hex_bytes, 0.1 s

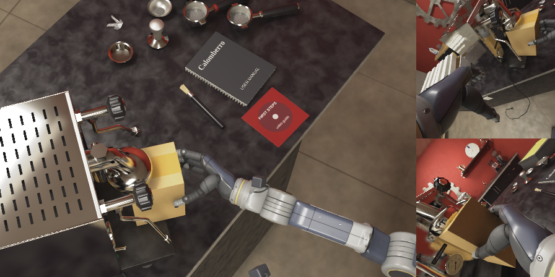R -54 1399 594, -97 5 -24, -24 0 97, 96, tips 15 -9 123, 21 108 122, 4 104 126, -13 104 122, -28 105 102. L -14 1264 267, 0 100 0, 88 0 -47, 96, tips 15 12 123, 21 -106 124, 4 -106 125, -13 -107 122, -28 -104 102. Camera 1579, 1 90 44, 100 -2 0

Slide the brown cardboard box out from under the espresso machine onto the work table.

80281D7378008008001BE8008008008008008008008008008008008008008008007FF800800800800800000800800800800800800800800800800800800800800800
